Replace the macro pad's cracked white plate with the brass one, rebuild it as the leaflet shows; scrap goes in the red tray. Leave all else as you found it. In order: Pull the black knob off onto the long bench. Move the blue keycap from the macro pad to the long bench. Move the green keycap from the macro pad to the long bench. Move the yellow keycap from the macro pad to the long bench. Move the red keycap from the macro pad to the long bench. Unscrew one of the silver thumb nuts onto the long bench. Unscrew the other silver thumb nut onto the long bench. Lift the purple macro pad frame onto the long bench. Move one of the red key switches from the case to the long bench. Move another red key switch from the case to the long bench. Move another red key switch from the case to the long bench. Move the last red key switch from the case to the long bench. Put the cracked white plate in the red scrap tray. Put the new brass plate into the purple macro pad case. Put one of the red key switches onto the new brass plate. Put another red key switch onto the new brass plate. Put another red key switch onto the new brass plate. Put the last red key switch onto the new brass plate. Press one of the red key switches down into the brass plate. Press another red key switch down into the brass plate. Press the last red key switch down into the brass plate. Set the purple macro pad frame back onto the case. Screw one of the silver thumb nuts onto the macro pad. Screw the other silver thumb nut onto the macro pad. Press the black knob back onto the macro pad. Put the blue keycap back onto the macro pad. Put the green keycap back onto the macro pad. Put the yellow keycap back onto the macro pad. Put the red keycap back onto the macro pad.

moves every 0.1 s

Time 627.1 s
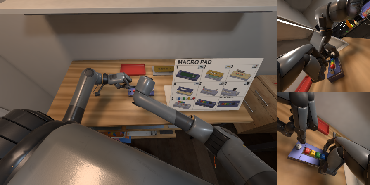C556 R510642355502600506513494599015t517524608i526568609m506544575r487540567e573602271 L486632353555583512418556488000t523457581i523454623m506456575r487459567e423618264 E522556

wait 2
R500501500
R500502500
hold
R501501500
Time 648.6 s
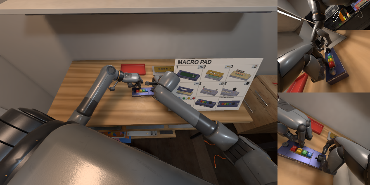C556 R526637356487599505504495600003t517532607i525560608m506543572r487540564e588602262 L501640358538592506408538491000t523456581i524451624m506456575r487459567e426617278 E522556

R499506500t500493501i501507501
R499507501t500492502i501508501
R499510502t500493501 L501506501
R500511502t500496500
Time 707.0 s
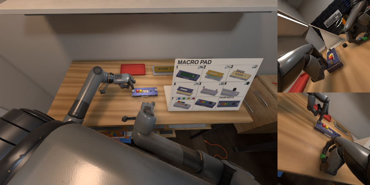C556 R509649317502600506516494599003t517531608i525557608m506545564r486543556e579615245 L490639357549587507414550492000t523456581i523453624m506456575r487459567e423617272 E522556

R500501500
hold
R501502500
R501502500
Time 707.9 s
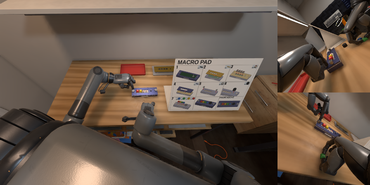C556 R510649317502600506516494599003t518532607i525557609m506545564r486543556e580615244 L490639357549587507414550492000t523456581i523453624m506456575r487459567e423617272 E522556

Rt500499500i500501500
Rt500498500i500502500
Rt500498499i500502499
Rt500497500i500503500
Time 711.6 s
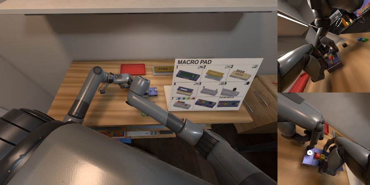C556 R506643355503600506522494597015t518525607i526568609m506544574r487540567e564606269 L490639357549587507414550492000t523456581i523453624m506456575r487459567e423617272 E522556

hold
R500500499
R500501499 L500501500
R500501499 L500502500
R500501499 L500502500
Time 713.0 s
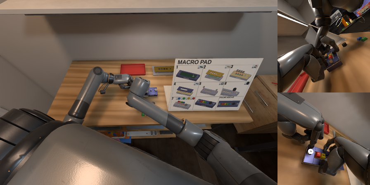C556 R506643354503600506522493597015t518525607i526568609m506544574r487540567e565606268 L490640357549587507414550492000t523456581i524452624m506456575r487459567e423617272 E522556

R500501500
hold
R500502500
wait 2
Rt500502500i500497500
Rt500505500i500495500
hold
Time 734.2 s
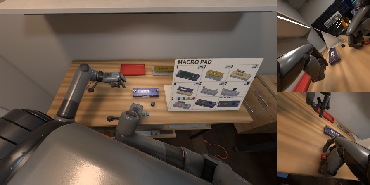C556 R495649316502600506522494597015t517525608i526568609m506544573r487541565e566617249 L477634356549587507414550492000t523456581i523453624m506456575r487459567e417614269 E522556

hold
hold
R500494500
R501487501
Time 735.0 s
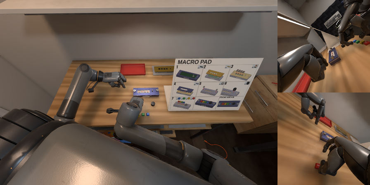C556 R496641323502600506522494597015t517525607i526568609m506544575r487540567e564615254 L477634356549587507414550492000t523456581i523453624m506456575r487459567e417614269 E522556

R502494530500501500500e495492517
R502495530
R502495530
R501494530
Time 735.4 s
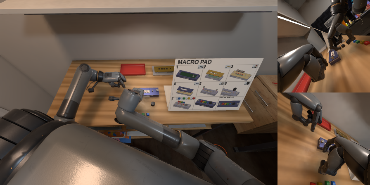C556 R497638336503600505523494597015t517525607i526568609m506544575r487540567e562612261 L477634356549587507414550492000t523456581i523453624m506456575r487459567e417614269 E522556

R502494530501501500500
R501495530
R500497531e496487519
R499500529e501482523
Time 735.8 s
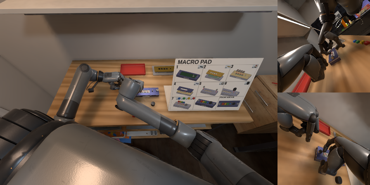C556 R497637349503600506524494597015t517525607i526568609m506544575r487540567e558607268 L477634356549587507414550492000t523456581i523453624m506456575r487459567e417614269 E522556

R500506521e502486516
R500511512e500495506
R500512504e499500500
R499510501 L500499500
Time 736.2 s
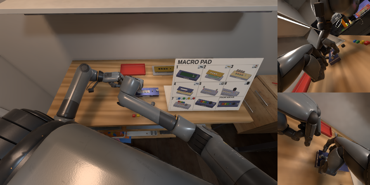C556 R496641354503600506524494597015t517525607i526568609m506544575r487540567e558604272 L477635356549587507414550492000t523456581i523453624m506456575r487459567e417614269 E522556

R499506500
hold
hold
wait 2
R501501500
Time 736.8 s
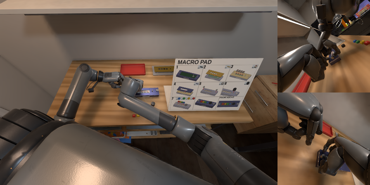C556 R496642354503600506524493597015t517525607i526568609m506544575r487540567e558604272 L477635356549587507414550492000t523456581i523453624m506456575r487459567e417614269 E522556

R501502500
R500502500
R500501500
R500501500
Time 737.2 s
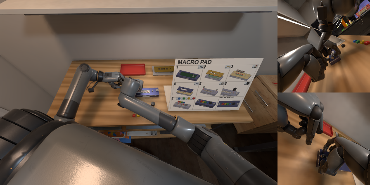C556 R496643354503600506524494597015t517525607i526568609m506544575r487540567e558604272 L477635356549587507414550492000t523456581i523453624m506456575r487459567e417614269 E522556

hold
hold
hold
Rt500505500i499495500
hold
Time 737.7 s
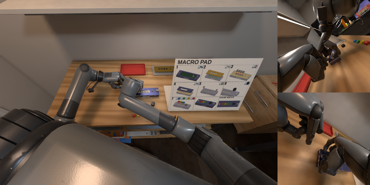C556 R496643354503600506524493597012t517526608i526566609m506544575r487540567e558604272 L477635356549587507414550492000t523456581i523453624m506456575r487459567e417614269 E522556

Ri499495500
Ri499495500
Rt500501500i499495500
Rt500501500i499495500
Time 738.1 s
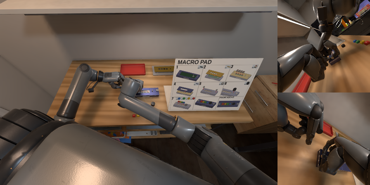C556 R496643354503600506524493597006t517529608i525560609m506544575r487540567e558604272 L477635356549587507414550492000t523456581i523453624m506456575r487459567e417614269 E522556

Rt500503500i499494500
Rt500499500i500499499
Rt501501499i500497498m500500498r500500499
Rt501503498i500496497m500500497r500500497
hold
Rt500505499i499495498m500500497r500500497
Rm500500497r500500497
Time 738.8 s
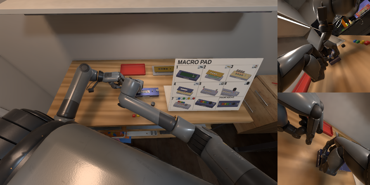C556 R496643354503600506524494597004t517530607i525557609m506544572r487540564e558604272 L477635356549587507414550492000t523456581i523453624m506456575r487459567e417614269 E522556

Rm500500497r500500497
Rm500500497r500500497
Rm500500497r500500497
hold
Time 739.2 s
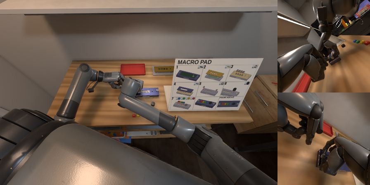C556 R496643354503600506524494597003t517531607i525557609m506544568r487540560e558604272 L477635356549587507414550492000t523456581i523453624m506456575r487459567e417614269 E522556

Rm500500497r500501498
hold
hold
Rm500501498r500501499
hold
hold
Rr500501499
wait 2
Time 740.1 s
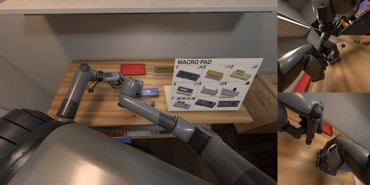C556 R496643354503600506524494597004t517531607i525557609m506545564r486542557e558604272 L477635356549587507414550492000t523456581i523453624m506456575r487459567e417614269 E522556

hold
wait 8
R500500500500496500500
R500500500500490500500
R500500500500486500500
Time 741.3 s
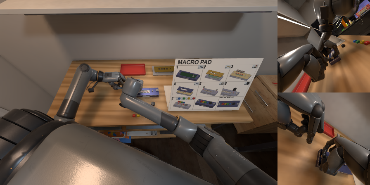C556 R496643354502600506518494598004t517531607i525557609m506545564r486543557e560604272 L477635356549587507414550492000t523456581i523453624m506456575r487459567e417614269 E522556

R500499499500485501500
R500499499500484501500
R500500500500484500500
R501500500500485500500
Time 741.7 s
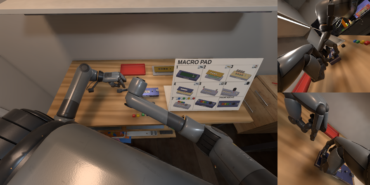C556 R496643354500600506492494599004t517531608i525557609m506545564r486543557e566603271 L477635356549587507414550492000t523456581i523453624m506456575r487459567e417614269 E522556

R501499500500485500500
R500499500500484500500
R500500500500484500500i500495497
R500500500500485501500t501502499i500496498m500500501r500500501
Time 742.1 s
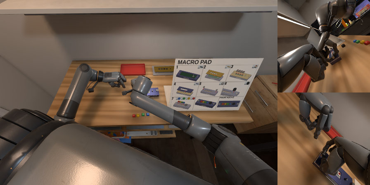C556 R495643355499600506469494595003t517531607i525557609m506545564r486543557e571601272 L477635356549587507414550492000t523456581i523453624m506456575r487459567e417614269 E522556

R500499499500485501500m500499502r500499502
R500499499500484500500
R501499500500484500500
R500499501500485500500m500500501
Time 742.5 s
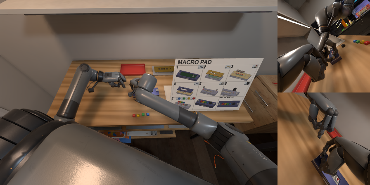C556 R495643355498600506448494585003t517531607i525557609m506544566r487542558e576599273 L477635356549587507414550492000t523456581i523453624m506456575r487459567e417614269 E522556

R500499501500485500500t500503499
R500500500500484501500i500496498
R501500499500484501500t500502499i500497498
R501499500500488500500
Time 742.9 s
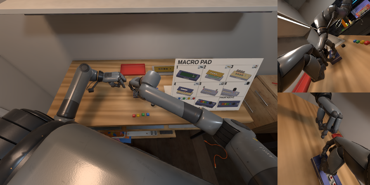C556 R495643355496600505430494571002t517532607i525557609m506544566r487542558e579595275 L477635356549587507414550492000t523456581i523453624m506456575r487459567e417614269 E522556

Ri500496498
Rt501503499m500500499
Rt500501500i500497499
Ri500498499m500500501r500500501
R500500499500495500500m500500502r500500502
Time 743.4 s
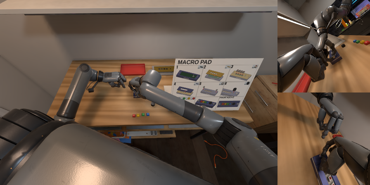C556 R495643355496600505428494569002t517532607i525557609m506544566r487542559e579594276 L477635356549587507414550492000t523456581i523453624m506456575r487459567e417614269 E522556

R500500499500486500500
R500500500500480500500m500500502
R500499500500478500500
R501500500500477500500t500502499i500497498m500499500
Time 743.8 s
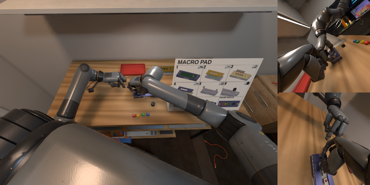C556 R494643355495600504413494549002t517532607i525557609m506544568r487542560e580589280 L477635356549587507414550492000t523456581i523453624m506456575r487459567e417614269 E522556

R501500500499476501500t500502499i499496498m500500498r500500499
R500500500499476500500t500502499r500500498
R500500500500476500500m500500497r500501497
R500500500500503500500t500503499i499495498m500501498
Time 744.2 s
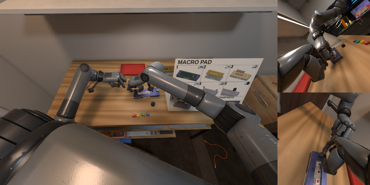C556 R493643355494600502401494516000t518534606i525555608m506544566r487542558e577583285 L477635356549587507414550492000t523456581i523453624m506456575r487459567e417614269 E522556

Rt500502500m500501498r500501498
R501499498t501502500
Rt501502500i500497499m500500499
Rt500502500i500496499
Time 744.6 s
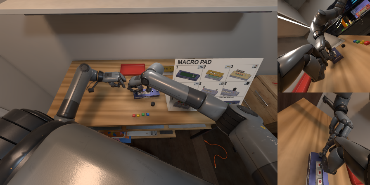C556 R493643355495600502404494528000t518537606i524552607m506545564r486543557e579584284 L477635356549587507414550492000t523456581i523453624m506456575r487459567e417614269 E522556

R500500500
Rt499499500i500501500m500499502r500499502
Rt500496501i501507501m500499507r500498506
Rt500493501i501511501
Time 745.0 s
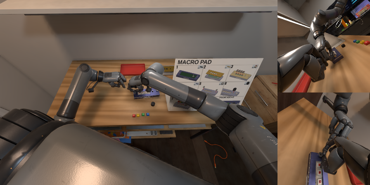C556 R493643355495600502404494528000t518535606i525555608m506544568r487541560e579584284 L477635356549587507414550492000t523456581i523453624m506456575r487459567e417614269 E522556

Ri501510501m500500506r500499506
Rt500496501m500500506r500499505
hold
hold
